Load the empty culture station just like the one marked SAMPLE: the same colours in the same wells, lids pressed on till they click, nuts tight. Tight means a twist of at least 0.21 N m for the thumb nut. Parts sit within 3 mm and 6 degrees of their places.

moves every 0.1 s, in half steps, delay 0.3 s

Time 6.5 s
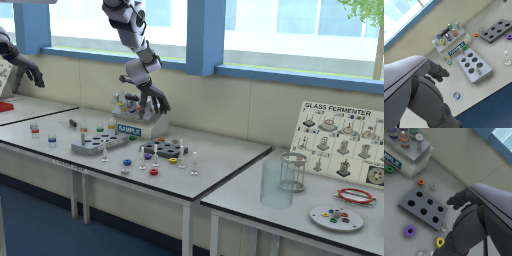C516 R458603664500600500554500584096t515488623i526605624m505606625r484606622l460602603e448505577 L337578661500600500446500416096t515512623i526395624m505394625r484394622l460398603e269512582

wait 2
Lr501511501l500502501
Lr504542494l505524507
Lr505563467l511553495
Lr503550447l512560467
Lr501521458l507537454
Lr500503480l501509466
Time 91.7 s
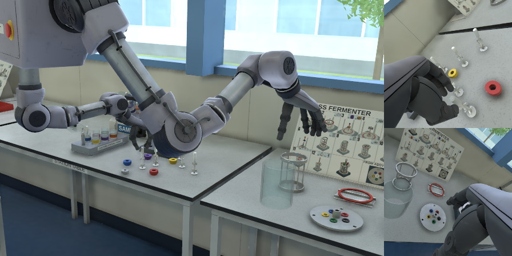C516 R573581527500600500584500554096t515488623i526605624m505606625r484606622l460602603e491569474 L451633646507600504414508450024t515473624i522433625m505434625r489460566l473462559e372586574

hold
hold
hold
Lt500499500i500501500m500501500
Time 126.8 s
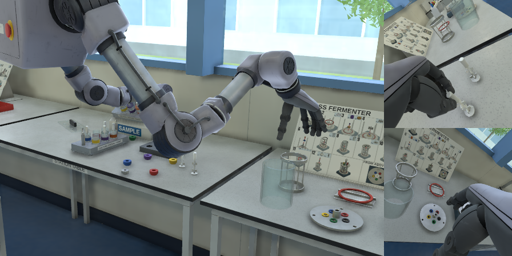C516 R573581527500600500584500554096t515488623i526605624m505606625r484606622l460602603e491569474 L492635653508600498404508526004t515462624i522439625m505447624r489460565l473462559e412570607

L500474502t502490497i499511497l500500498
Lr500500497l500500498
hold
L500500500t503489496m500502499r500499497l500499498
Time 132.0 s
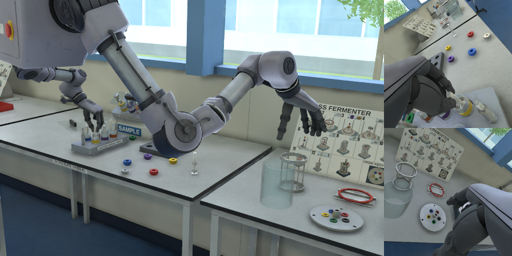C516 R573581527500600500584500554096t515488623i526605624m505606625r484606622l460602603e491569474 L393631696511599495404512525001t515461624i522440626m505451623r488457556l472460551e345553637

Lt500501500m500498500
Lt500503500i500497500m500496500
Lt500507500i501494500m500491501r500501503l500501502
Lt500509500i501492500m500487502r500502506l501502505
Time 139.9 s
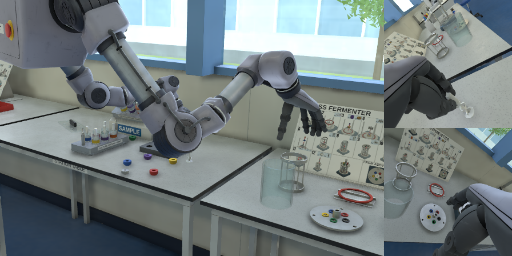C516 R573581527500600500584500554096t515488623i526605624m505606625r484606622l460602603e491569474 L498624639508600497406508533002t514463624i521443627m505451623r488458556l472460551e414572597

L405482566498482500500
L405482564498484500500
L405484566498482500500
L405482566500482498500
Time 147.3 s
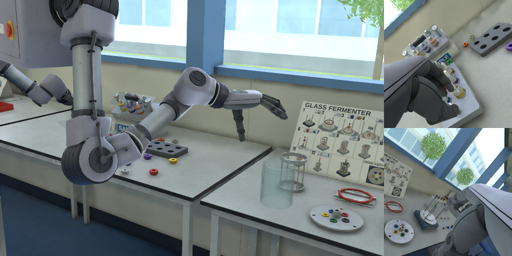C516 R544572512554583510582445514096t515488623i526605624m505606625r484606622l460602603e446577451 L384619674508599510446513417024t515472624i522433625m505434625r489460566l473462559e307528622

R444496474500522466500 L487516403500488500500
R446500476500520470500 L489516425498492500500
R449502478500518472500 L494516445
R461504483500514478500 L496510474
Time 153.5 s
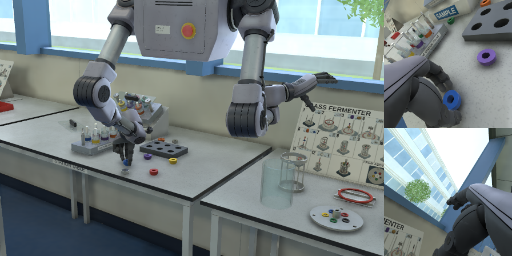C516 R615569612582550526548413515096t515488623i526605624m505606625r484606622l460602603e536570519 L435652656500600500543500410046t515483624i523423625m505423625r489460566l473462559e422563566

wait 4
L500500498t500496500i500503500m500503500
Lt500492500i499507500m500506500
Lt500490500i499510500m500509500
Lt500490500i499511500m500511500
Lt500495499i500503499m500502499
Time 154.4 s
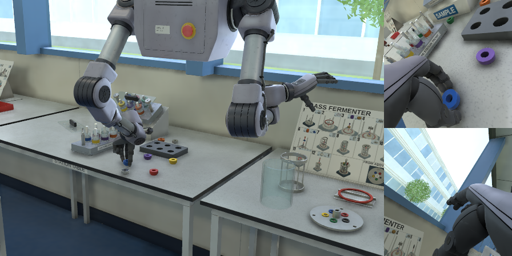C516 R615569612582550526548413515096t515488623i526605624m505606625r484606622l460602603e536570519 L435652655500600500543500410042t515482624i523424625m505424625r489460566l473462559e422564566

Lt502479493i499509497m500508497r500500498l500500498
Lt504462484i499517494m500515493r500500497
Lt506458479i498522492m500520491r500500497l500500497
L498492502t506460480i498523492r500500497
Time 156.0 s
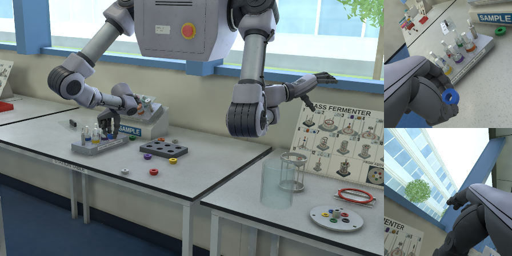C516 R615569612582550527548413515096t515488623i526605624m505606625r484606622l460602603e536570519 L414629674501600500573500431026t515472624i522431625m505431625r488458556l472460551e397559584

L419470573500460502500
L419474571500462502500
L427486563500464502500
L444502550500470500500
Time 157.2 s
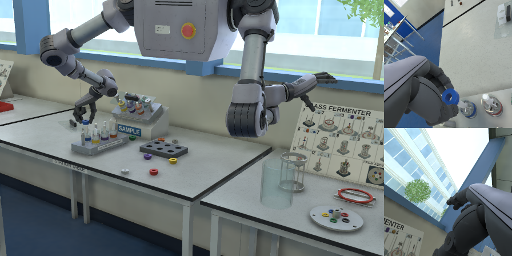C516 R615569612582550526548413515096t515488623i526605624m505606625r484606622l460602603e536570519 L382623703500600499598500479026t515472624i522432625m505431625r488457556l472460551e374539631

L504506500
L504510500
L502512500
L502522500
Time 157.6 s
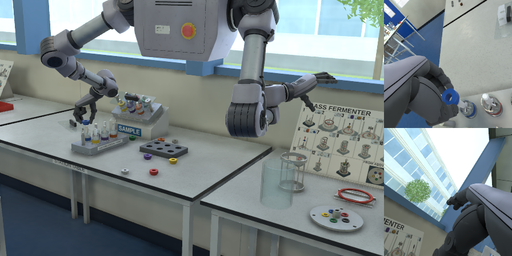C516 R615569612582550526548413515096t515488623i526605624m505606625r484606622l460602603e536570519 L382623703500600500598500479026t515472624i522432625m505431625r488457556l472460551e374540630

L502532498
L502536498
L502534500
L500528500
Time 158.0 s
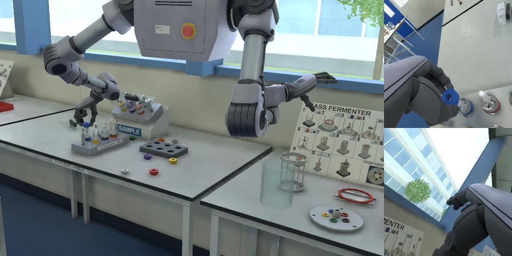C516 R615569612582550526548413515096t515488623i526605624m505606625r484606622l460602603e536570519 L383627703500600500598500479026t515472624i522432625m505431625r488457556l472460551e377546627

L500524500
L500518500
L500516500
L500516498
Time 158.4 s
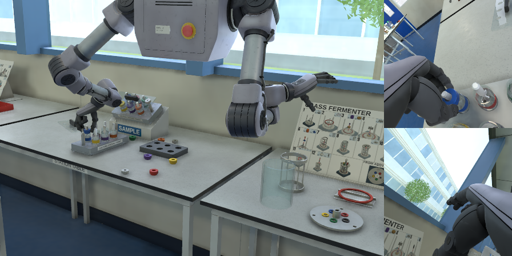C516 R615569612583550526548413515096t515488623i526605624m505606625r484606622l460602603e536570519 L383634703500600500598500479026t515472624i522432625m505431625r488457556l472460551e384555624

L502518496t505468488
L502518496t505466486i499518494m500517493
L502518496t505464484i498519494
L502514494t505463484
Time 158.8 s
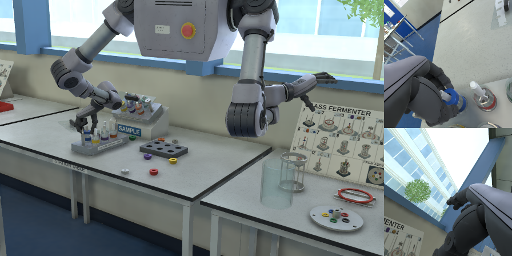C516 R615569612582550526548413515096t515488623i526605624m505606625r484606622l460602603e536570519 L383636703499600500598501479026t515473624i522432625m505432624r488457556l472460551e386558623

L502510494t505461483i498520494m500518494
L502504496t505461482m500518493
L502500496
L502500498t506463483
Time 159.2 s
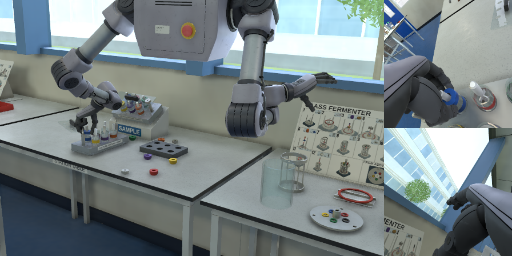C516 R615569613582550526548413515096t515488623i526605624m505606625r484606622l460602603e536570519 L383636703499600500598501479026t514473624i522433625m505432624r488457556l472460551e387559623

Lt506464485i498520494m500518493
Lt506465485i498519494m500517493
Lt505466486i499518494
Lt504474491i499513496m500512496
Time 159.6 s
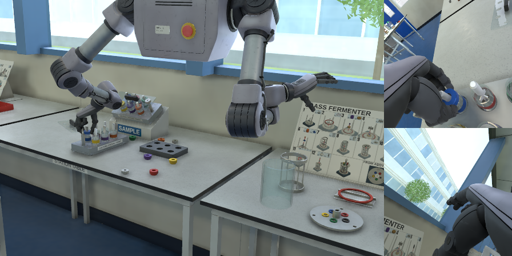C516 R615569612582550526548413515096t515488623i526605624m505606625r484606622l460602603e536570519 L383635703499600500598501479026t514473624i522432625m505432624r488457556l472460551e386558623

Lt501491498i500505499m500504499
Lt500501500i500499500m500499500
hold
Li500499500
Lt500500499m500499500
Lt500502500i500498500m500497500
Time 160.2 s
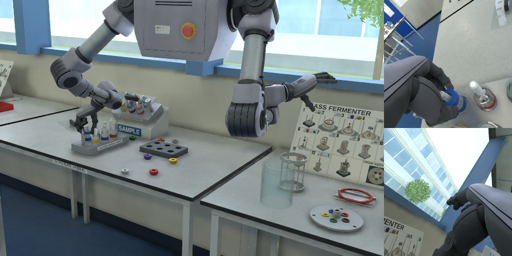C516 R615569612582550526548413515096t515488623i526605624m505606625r484606622l460602603e536570519 L383635703500600500598500479028t514474624i522431625m505431625r488457556l472460551e386558623

Lt500508500i501494500m500493500r500501503l500501502
Lt501509500i501490499m500491500r500501505l500501504
Lt501506501i501494500m500494501r500501505l500501504
Li500499500m500499500r500501506l500501505
Lm500502500r500501505l500501504
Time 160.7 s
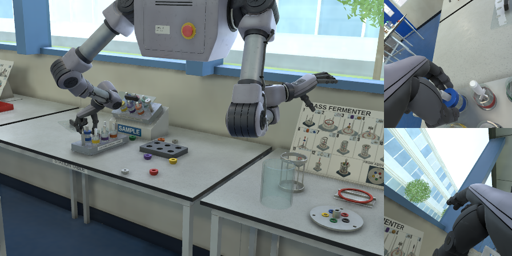C516 R615569612582550526548413515096t515488623i526605624m505606625r484606622l460602603e536570519 L383636703500600500598500479039t514480624i523426625m505425625r488458557l472460552e386558623

L500496500r500501504l500501503
L502482498l500501502
L504466496
L517446489
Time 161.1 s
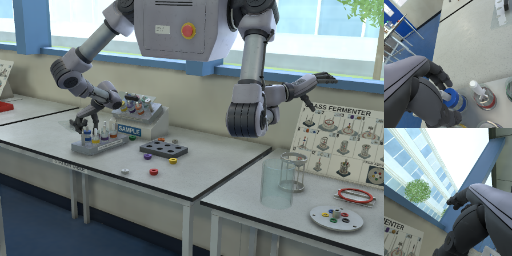C516 R615569612582550526548413515096t515488623i526605624m505606625r484606622l460602603e536570519 L383635703500600500598500479046t515484625i523423625m505422625r489459564l473462558e386558623

L533434480
L562438466498502500500
L583456454498504500500
L600482449
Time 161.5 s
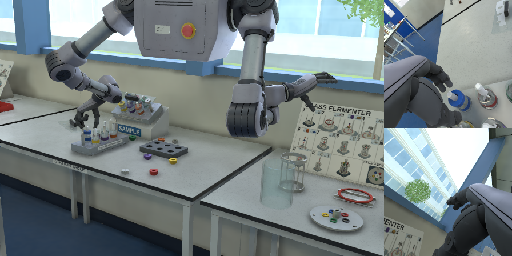C516 R615569612582550526548413515096t515488623i526605624m505606625r484606622l460602603e536570519 L386627701500600500598500479046t515484625i523423625m505423625r489460566l473463559e381551624

L608502451500504498500
L609520461
L610528472500504500500
L609534485
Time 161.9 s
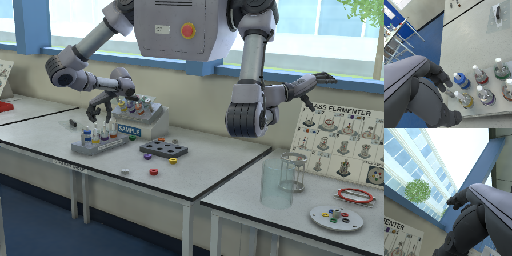C516 R615569612583550526548413515096t515488623i526605624m505606625r484606622l460602603e536570520 L403619692500600500597500477046t515484625i523423625m505423625r489460566l473463559e383555618

L612538500500504500500
L609538520500506500500
L598536537
L586538558500504500500
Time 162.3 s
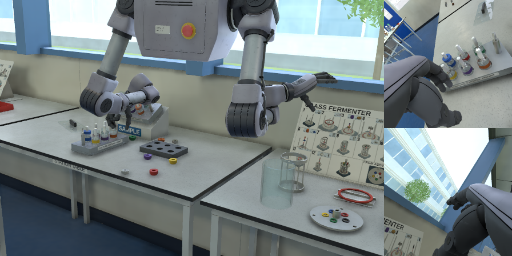C516 R615569612583550526547413515096t515488623i526605624m505606625r484606622l460602603e536570520 L426625687500600500597500475046t515484625i523423625m505423625r489460566l473463559e417578604

L577538573500504500500
L566538587500504498500
L558536592502504498500
L548532595502504500500
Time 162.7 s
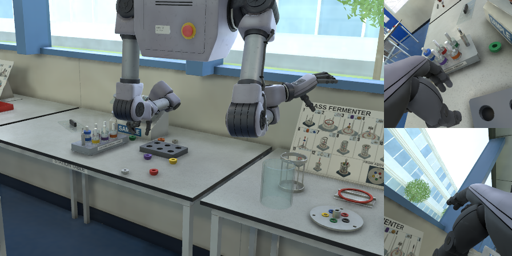C516 R615569612583550526547413515096t515488623i526605624m505606625r484606622l460602603e536570520 L446633696499600500596501471046t515484625i523423625m505423625r489460566l473463559e444585609

L545532599500504500500
L539528597
L532528588502502498500
L521524568502502498500
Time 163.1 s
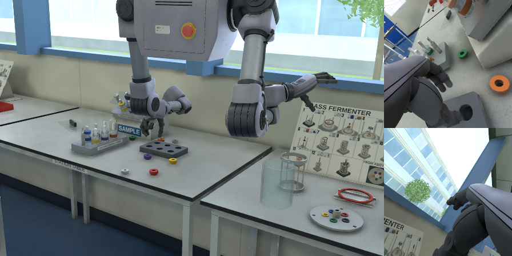C516 R615569612583550526548413515096t515488623i526605624m505606625r484606622l460602603e536570519 L458641716499600500595501469046t515484625i523423625m505423625r489460566l473463559e457585628

L511520543
L505512520
L502504506
hold
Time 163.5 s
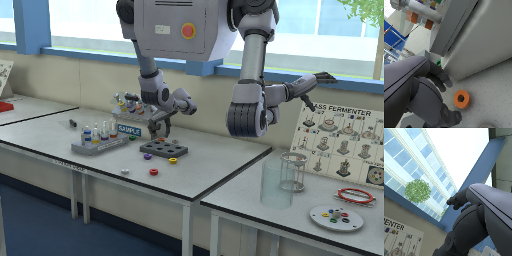C516 R615569612583550526548413515096t515488623i526605624m505606625r484606622l460602603e536570519 L464646733500600500594500467046t515484625i523423625m505423625r489460566l473463559e464579647

hold
L500510500
L500518500500502500500
L500522500
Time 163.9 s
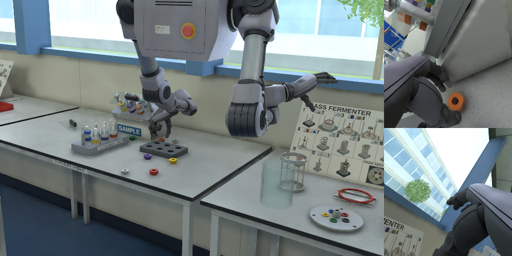C516 R615569612582550526548413515096t515488623i526605624m505606625r484606622l460602603e536570519 L465647734500600500594500467046t515484625i523423625m505423625r489460566l473463559e466577650

L500520500
L500514500
L500508500
L500504500
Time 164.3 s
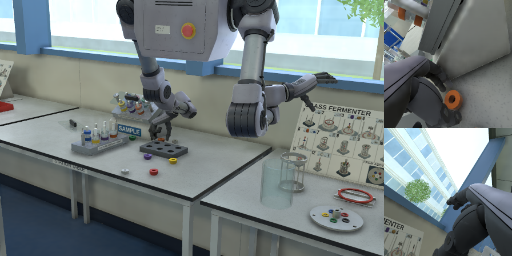C516 R615569612582550526548413515096t515488623i526605624m505606625r484606622l460602603e536570519 L465651734500600500594500466046t515484625i523423625m505423625r489460566l473463559e466577651

hold
hold
hold
Lt500496499i500503500m500503500
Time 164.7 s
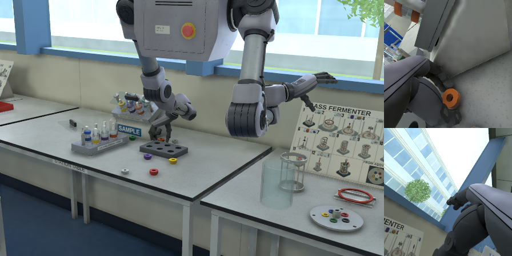C516 R615569612582550526548413515096t515488623i526605624m505606625r484606622l460602603e536570519 L465652735500600500594500466046t515484625i523423625m505423625r489460566l473463559e466577652

Lt500493499i499507500m500506500
Lt500490500i499510500m500509500
Lt500490500i499511500m500511500
Lt501496500i500502500m500502500
Lt502479494i499509497m500507497r500500498l500500498
Lt504463485i499517494m500514493r500500497
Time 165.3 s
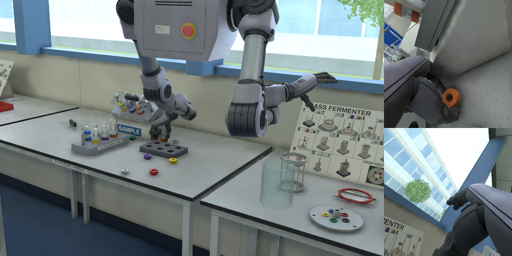C516 R615569612582550526548413515096t515488623i526605624m505606625r484606622l460602603e536570519 L465652734500600500594500466031t515476624i522430626m505430625r489460566l473463559e466577652

Lt505458480i498522492m500519491l500500497
L500492502r500500497
L500480502t506461482i498525492m500520492r500500497l500500498
L500458500t505468487i498521493m500517493l500500498
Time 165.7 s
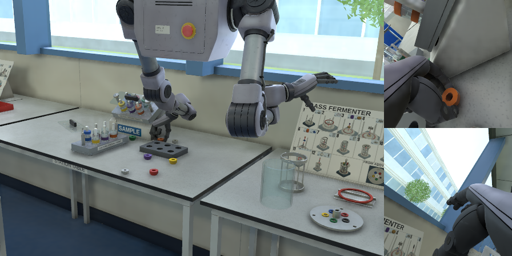C516 R615569612582550526548413515096t515488623i526605624m505606625r484606622l460602603e536570519 L465653734500600500594500466026t514473624i522431625m505432625r489460563l473463558e466577652

L500434500t505472490i498519495m500515495r500499497l500500498
L498412500m500514495l500499498
L494398500500502500500t505470488i498520494m500515494r500499497l500499498
L490392499500504502500t505468487m500515494l500499498
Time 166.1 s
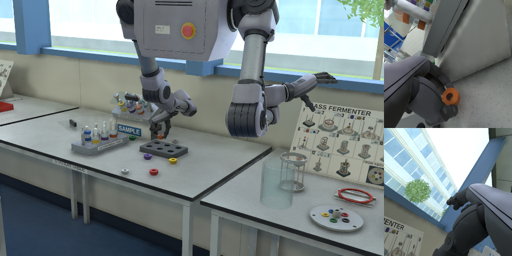C516 R615569612582550526548413515096t515488623i526605624m505606625r484606622l460602603e536570519 L465646735500600500594500466026t514472624i522431625m505433624r489460560l473463555e466577651

L486390497498506502500
L480392497498508500500t504470489m500514495r500499499l500499499
L472396492500512500500
L453420485500518502500t504472489i498519494m500513495r500499499l500499499
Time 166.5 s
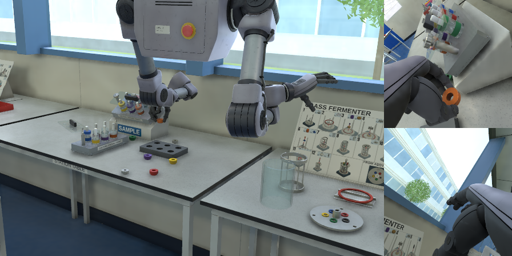C516 R615569612582550526548413515096t515488623i526605624m505606625r484606622l460602603e536570519 L463625734500600501593500464026t515473624i522431626m505433625r488458557l473461552e463579647

L427458477498528500500
L408494470498536500500t504473490i499518494l500499499
L402514467500538502500t504472490
L404522467500538502500t504471489
